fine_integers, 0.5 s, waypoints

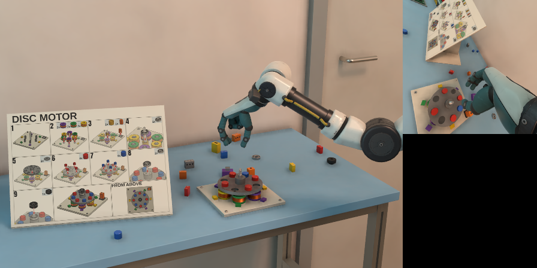R 703 -157 165, 1 0 -100, 100 -9 1, 32, tips 15 23 124, 24 70 125, 6 70 125, -10 40 66, -22 39 60. Base. Camera 214 1360 781, 34 -87 -35, -93 -36 -1
70337,-15702,16519,23147,21155,135,3182,1508,2330,12399,2401,7040,12528,578,6983,12494,-1007,4036,6568,-2151,3943,5955,0,0,0

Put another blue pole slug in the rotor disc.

70611,-15593,16339,23157,21162,93,3164,1522,2323,12401,2398,7047,12526,576,6990,12491,-1014,4038,6530,-2141,3972,5880,6375,2114,1100
